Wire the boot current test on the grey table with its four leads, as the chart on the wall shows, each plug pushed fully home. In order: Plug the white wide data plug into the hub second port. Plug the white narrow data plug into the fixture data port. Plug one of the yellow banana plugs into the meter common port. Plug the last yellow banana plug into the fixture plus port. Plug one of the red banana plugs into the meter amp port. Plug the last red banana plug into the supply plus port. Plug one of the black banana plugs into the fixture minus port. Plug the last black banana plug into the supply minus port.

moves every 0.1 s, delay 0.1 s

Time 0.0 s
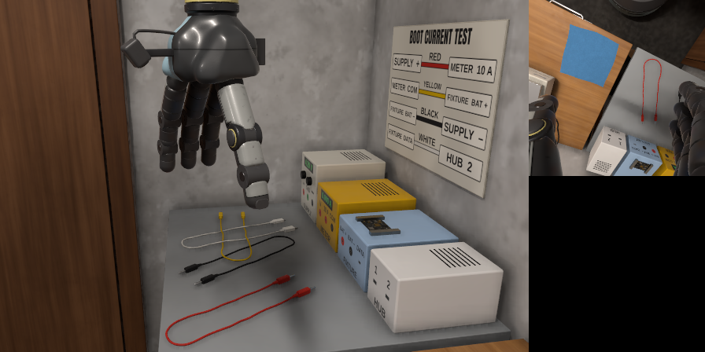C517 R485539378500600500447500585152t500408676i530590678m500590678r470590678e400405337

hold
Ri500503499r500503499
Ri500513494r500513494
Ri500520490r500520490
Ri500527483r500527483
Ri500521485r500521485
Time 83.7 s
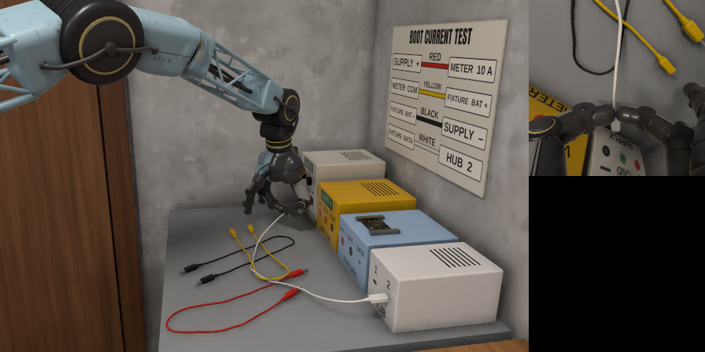C517 R512603508510597521422495562000t500486658i530594676m500509661r470595676e440496406

R510491444501517500500
R514495444500517500500
R516498444500517500500
R516500445500517500500
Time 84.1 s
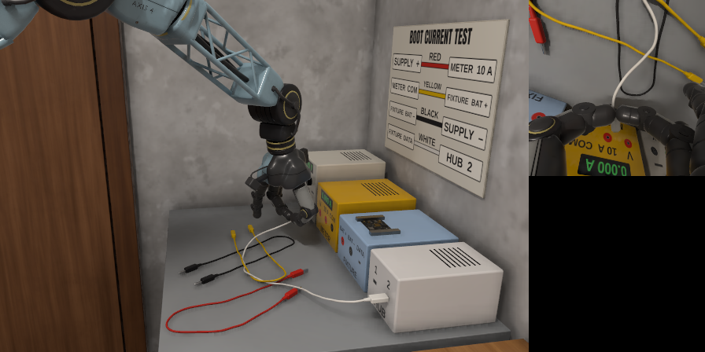C517 R516599484516597519440494580000t500486658i530594676m500509661r470595676e439478393

R515502443500517499500
R514505444499517499500
R512507448499517499500
R510507452500517499500
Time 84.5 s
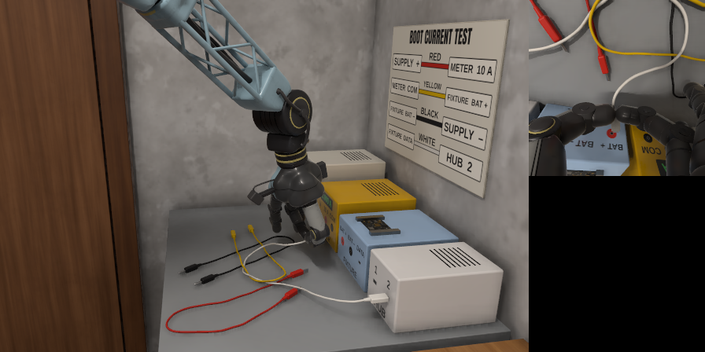C517 R523600457522597514466494594000t500486658i530594676m500509661r470595676e436468384

R510508462500514500500
R511507476499510500500
R509506488499505500500
hold
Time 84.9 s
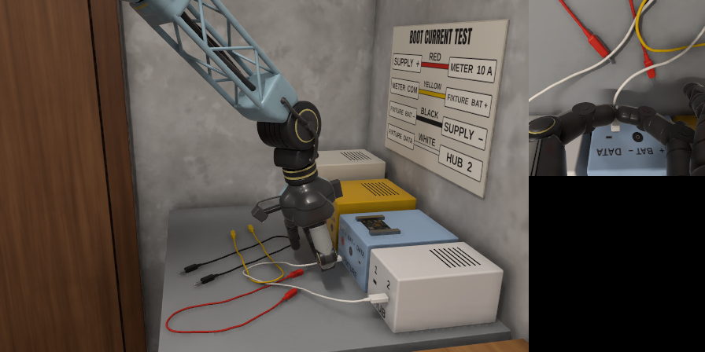C517 R528604442524596510484494598000t500486658i530594676m500509661r470595676e437467382

hold
hold
hold
R500500500
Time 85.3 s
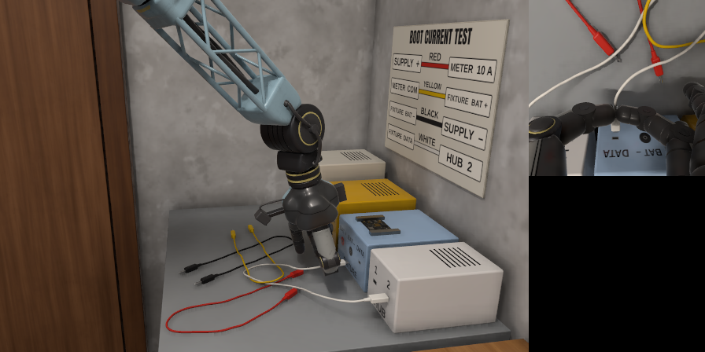C517 R528604442525596509484494599000t500486658i530594676m500509661r470595676e437467382

R501500500
R503501501499501500500
R504501501
R505502501499501499500
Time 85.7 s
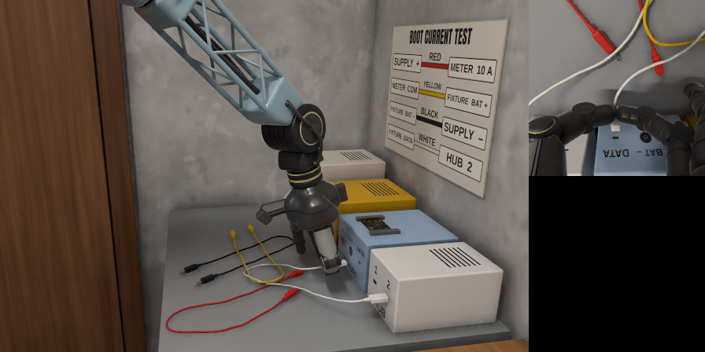C517 R529604442525597508485495599000t500486658i530594676m500509661r470595676e437468383

R506502500
R505501501
R505500500
R505500500
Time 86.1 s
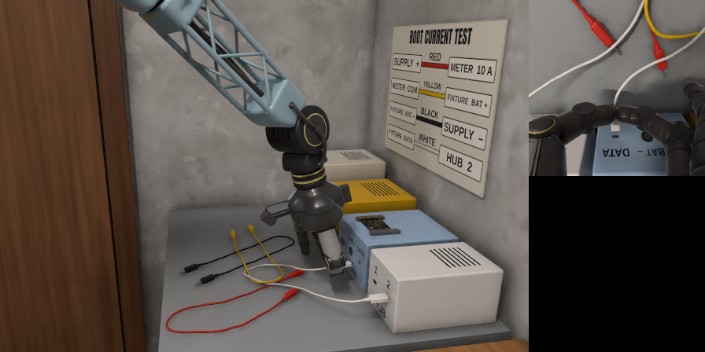C517 R531605443525596508485496599000t500486658i530594676m500509661r470595676e438469384

R505500501
R505500501
R504500500
R503500500
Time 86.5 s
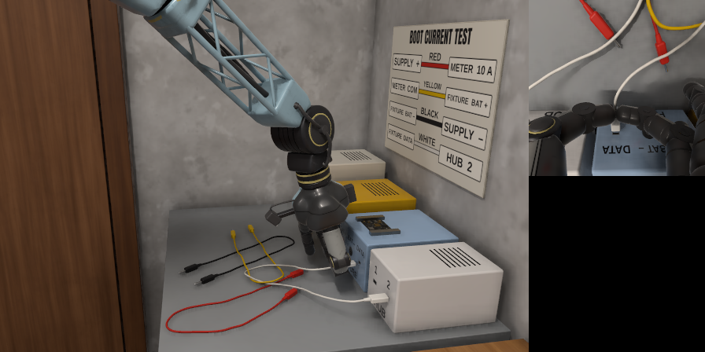C517 R534605443525596508485496599000t500486658i530594676m500509661r470595676e439471384

R503500501
hold
R502500501
hold
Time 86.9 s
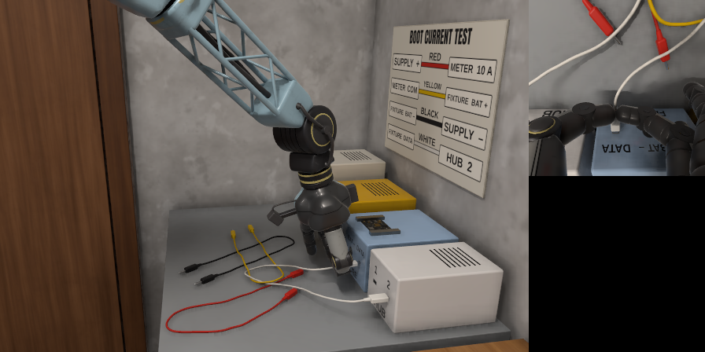C517 R534605443525596508485496599000t500486658i530594676m500509661r470595676e439472384

hold
hold
Rt500510494i500501500m500483489r500501500
R503499500499499500500t500512493m500479486
R504499500499498500500t500512492m500479485
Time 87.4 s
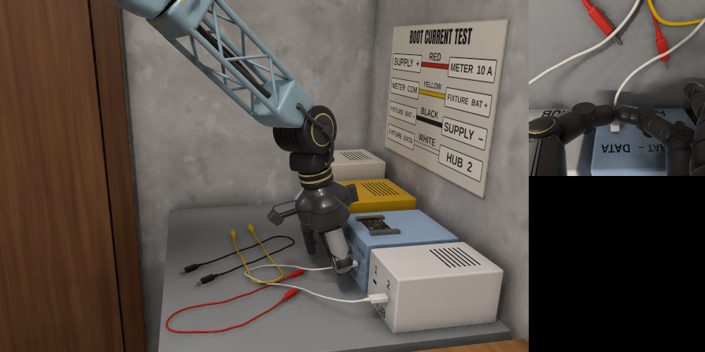C517 R534605443525596508485496599000t500486658i530594676m500508661r470595676e439472384

R505500501500498500500t500513492m500478485r500499500
R506500501
R507499501
R507498501
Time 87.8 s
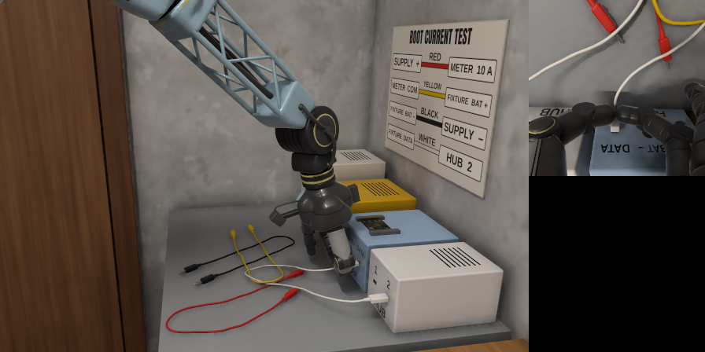C517 R535605443525597508483497598000t500486658i530595676m500508661r470595676e440473384

R506498501500500500500
hold
hold
R503498501t500509495m500485491
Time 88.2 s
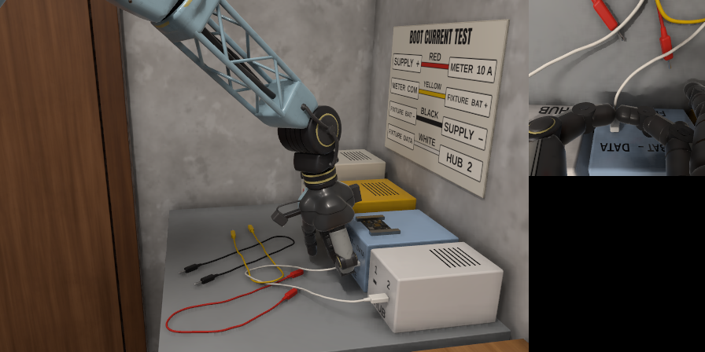C517 R535605443524597508481497598000t500486658i530595676m500508661r470595676e441473383

R502499501t500502499m500496498
Rt500499500m500501500
R501498501500501500500
R496494503500496501500t500498500m500502500
R489490507500489502500
